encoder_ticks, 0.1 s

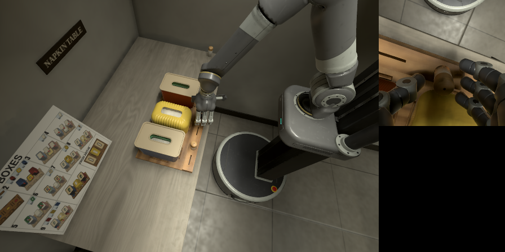R joints -1 33 6 122 -8 30 -110, 501 60 77, -1 5 -100, -32 95 5, 56, tips 0 -39 176, 30 35 178, 0 40 178, -30 34 178. Torso joints 779. Base. Camera 490 553 836, 7 -48 -88, -96 -26 7
2041,2418,2116,3434,1954,2394,793,56,0,-39,176,30,35,178,0,40,178,-30,34,178,779,0,0,2048

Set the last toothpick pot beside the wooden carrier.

2041,2418,2116,3434,1954,2394,793,52,0,-39,176,30,36,178,0,37,178,-30,36,178,779,0,0,2048
